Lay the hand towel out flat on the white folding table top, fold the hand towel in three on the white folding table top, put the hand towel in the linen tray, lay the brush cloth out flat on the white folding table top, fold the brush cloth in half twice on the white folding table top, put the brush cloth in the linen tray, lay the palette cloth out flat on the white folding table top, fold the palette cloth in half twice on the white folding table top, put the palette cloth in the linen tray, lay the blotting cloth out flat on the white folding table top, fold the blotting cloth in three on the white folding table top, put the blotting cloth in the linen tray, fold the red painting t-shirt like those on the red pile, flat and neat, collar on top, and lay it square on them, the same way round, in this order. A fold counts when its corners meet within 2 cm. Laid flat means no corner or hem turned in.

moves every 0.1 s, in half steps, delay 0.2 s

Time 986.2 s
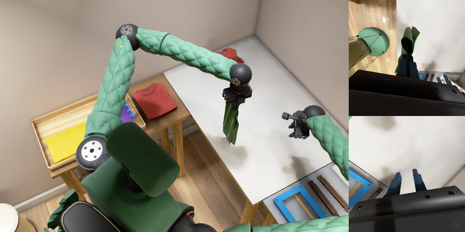C555 R618854471486595528507473596030e643772332 L555826484500600500595500530004e441772540

hold
L496496499
hold
L496498501
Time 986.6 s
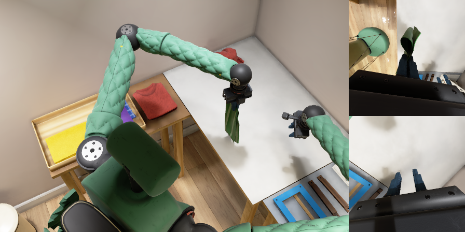C555 R618854471486595528507473596030e643772332 L555826484500600500595500531004e441772540

hold
hold
hold
hold
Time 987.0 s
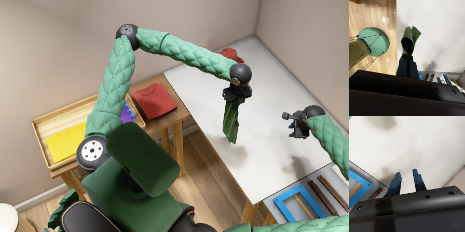C555 R618854471486595528507473596030e643772332 L555826485500600500595500531004e441772540

B500500504
B499501513
B498501525
B497501538
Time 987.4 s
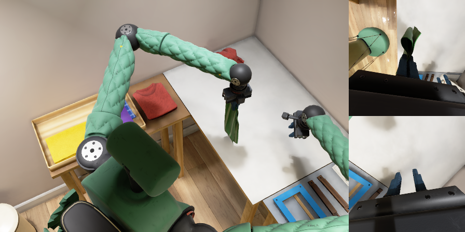C555 R618854471486595528506473596030e643772333 L554826485500600500595500531004e440772540

B497502550
B496503560
B495503567
B495503573
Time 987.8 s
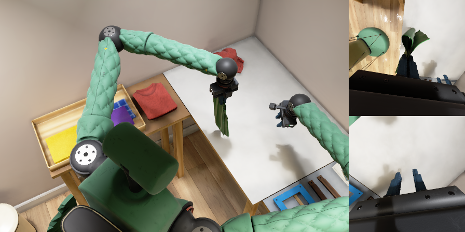C555 R603854488483595526496473596030e643772353 L538826495500600500591500541004e419772537

B495503578
B495504578
B495504578
B495503573
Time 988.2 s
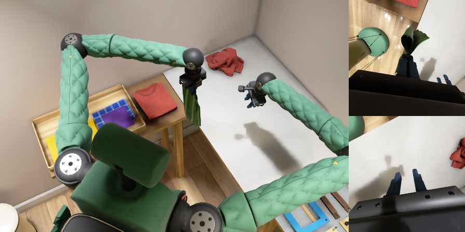C555 R570854515478595522476473593030e637772391 L505826509500600500581499559004e380772525

B495503568
B496503558
B497502547
B497501536
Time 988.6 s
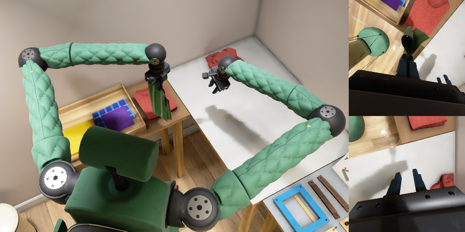C555 R530854536474595516457473586030e622772430 L468827516500600500567499575004e343772505

B498501524
B500501510
hold
hold
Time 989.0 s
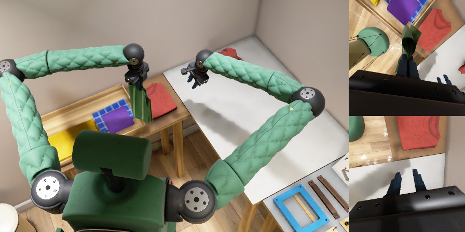C555 R508854543472595514448473581030e612772448 L449826516500600500558499582004e325772492

hold
hold
hold
hold
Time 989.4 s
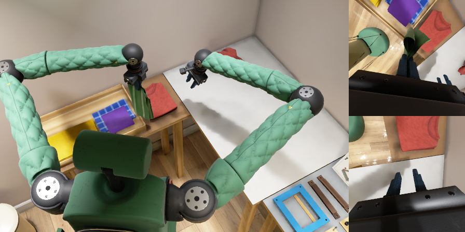C555 R508854544472595513447473581030e611772448 L449827516500600500557500582004e325772491

hold
hold
hold
hold
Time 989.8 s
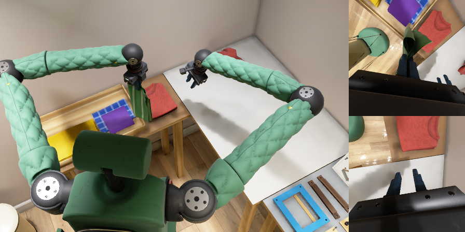C555 R508854543472595514447473581030e611772448 L449826516500600500558500582004e325772491

hold
L468496497500508500500
L439496499500516500500
L427496499499518498500
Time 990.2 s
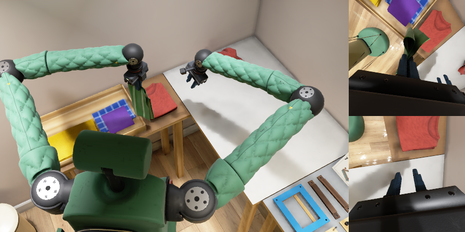C555 R508854543472595514447473581030e611772448 L449826516500600500558500582004e325772491

L429498499500518500500
L433498499500518500500
L435498499500518500500e453510468
L431498500500518500500
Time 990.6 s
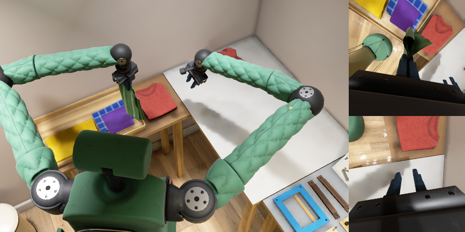C555 R508854543472595514447473581030e611772448 L435826516501600500567499574004e313775485

L430498498501518502500
L434500495501518502500
L433502493500518500500
L434506490500514500500
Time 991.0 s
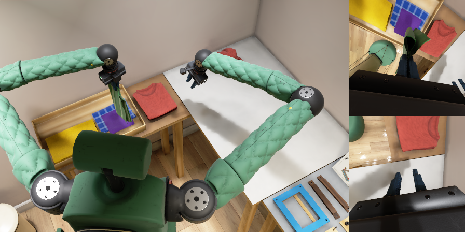C555 R508854543472595514447473581030e611773448 L422827517501600500577499564004e301777477

L436508488500512500500e459512462
L439512485500510500500
L438514483500508500500
L436516482500508500500
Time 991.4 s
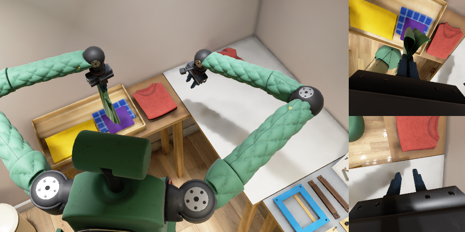C555 R508854543472595514447473581030e611772448 L408828515501600501583499555004e291779467

L436514482501510502500
L438516481501510502500
L442514482500508500500
L463508488
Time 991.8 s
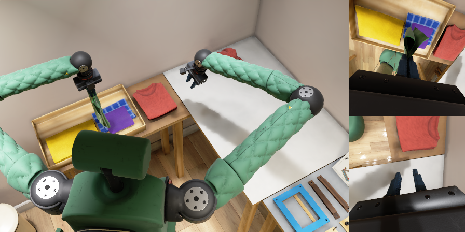C555 R507854543472595514447473581030e611772448 L394832512501600501587499550004e280783456

L488502493498502501500
hold
hold
hold
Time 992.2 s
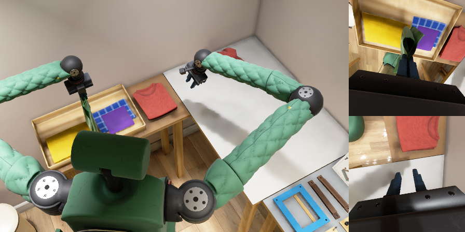C555 R507854543472595514447473581030e611772448 L386835510501600500589499547004e275785449

hold
L501494498
L503494497e507494510
hold
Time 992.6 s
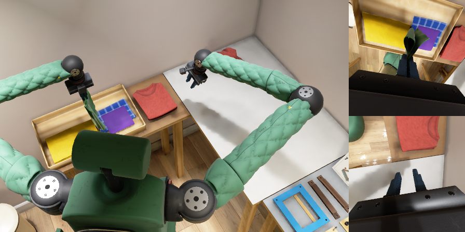C555 R507854544472595513447473581030e611772448 L386835510500600500589500546004e275785449

hold
hold
hold
hold
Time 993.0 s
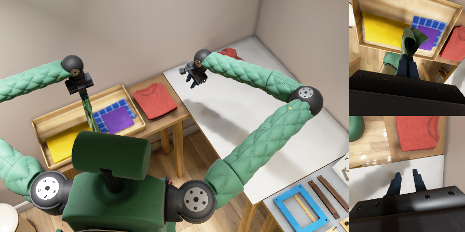C555 R507854543472595514447473581030e611773448 L386834510500600500589500546004e275784449

hold
hold
hold
hold
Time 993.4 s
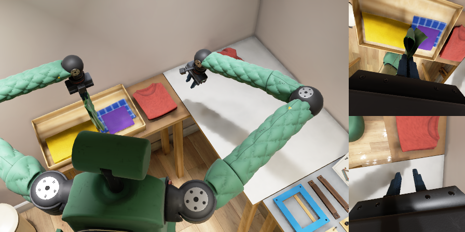C555 R507854543472595514447473581030e611773448 L386834510500600500589500546004e275784449

hold
hold
hold
hold
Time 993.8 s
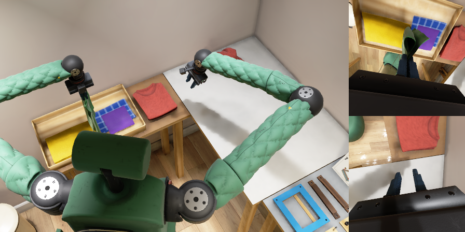C555 R507854543472595514447473581030e611773448 L386834510500600500589500546004e275784449

hold
hold
hold
hold
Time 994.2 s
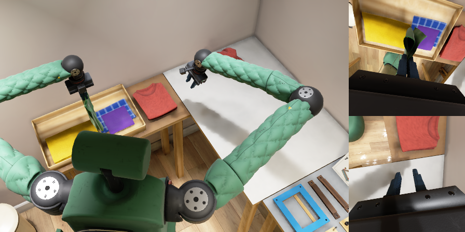C555 R507854543472595514447473581030e611773448 L386834510500600500589500546004e275784449

hold
hold
hold
hold
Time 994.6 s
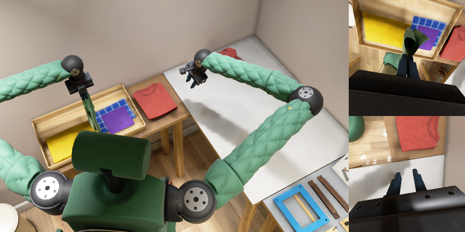C555 R507854543472595514447473581030e611773448 L386834510500600500589500546004e275784449

hold
hold
hold
L501514496
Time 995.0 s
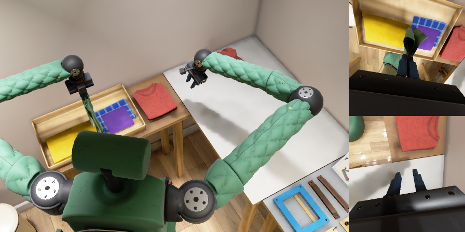C555 R507854543472595514447473581030e611773448 L386834510500600500589500546004e275784449

L500532492502500499500
L494540487503500495500
L488534487506500492500
L479528485505500490500
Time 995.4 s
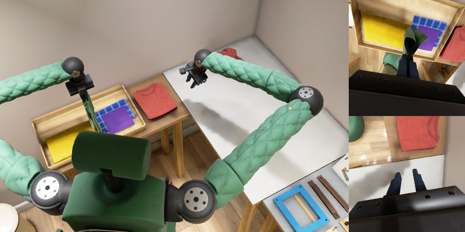C555 R507854543472595514447473581030e611773448 L386838509500600500589499547004e275786448

L475524485505500490500
L472524483505500490500
L471522481505502490500
L471522481505500490500
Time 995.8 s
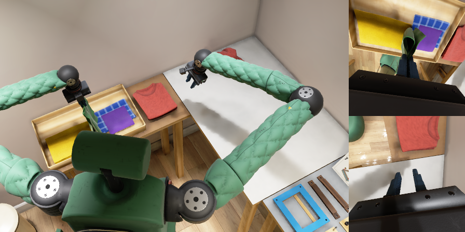C555 R507854543472595514447473581030e611773448 L382845507507600504588492546004e270790440

L471524480505500490500
L471524481505500490500
L472524483506500492500
L474524483506500492500
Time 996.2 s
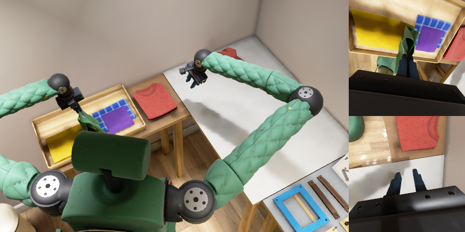C555 R507854543472595514447473581030e611773448 L375851503514599507587484546004e263793428

L475526480503500491500
L474526483503500491500
L473524485506500492500
L473526485506500492500
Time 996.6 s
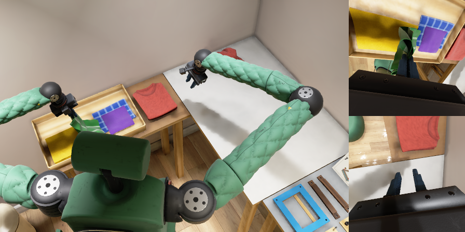C555 R507854543472595514447473581030e611773448 L369857500521597511586476545004e259795416

L472528483506500492500
L474528483504500493500
L475526485503500491500
L475524485503500491500
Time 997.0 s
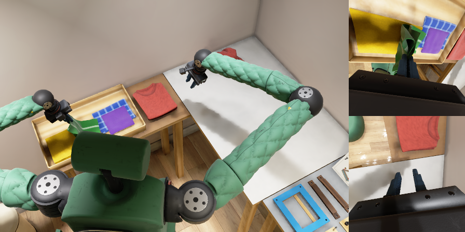C555 R507854543472595514447473581030e611773448 L363863497527595514585470544004e255796405

L475526485504500493500
L476526484506500492500
L476528484506500492500
L476528484504500493500
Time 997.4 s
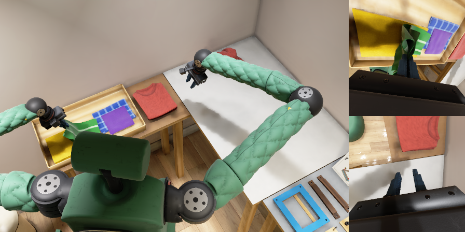C555 R507854543472595514447473581030e611773448 L357869494533593517582463543004e253796395

L476528482504500493500
L476530482504500493500
L474530483504500493500
L475528485504500493500
